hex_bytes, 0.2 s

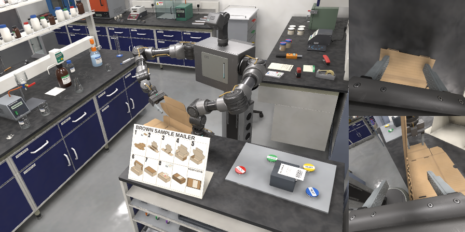R -137 961 1604, 63 49 -61, -71 5 -70, 92. L 48 1090 1322, 0 100 0, -73 0 -68, 80. Base. Camera 1995, -5 54 84, 100 9 0

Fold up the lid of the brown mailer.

7E57F87FB81480685F343800800800800800800455800800800
